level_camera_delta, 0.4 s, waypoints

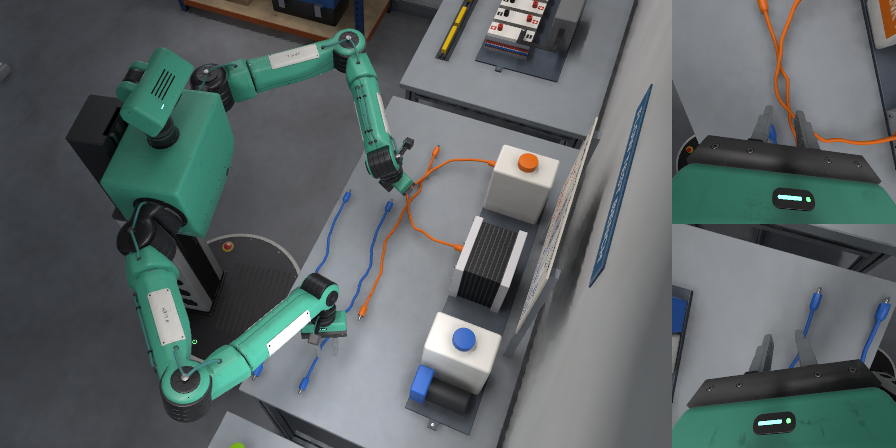R -122 1471 482, 1 92 -39, -100 0 -3, 32. L 101 1470 976, 31 92 25, 63 0 -78, 32. Base. Camera 1564, -6 86 50, 100 7 0

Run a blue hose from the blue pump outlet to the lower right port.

R437535442500551500500 L455533478500450500500 B500500500
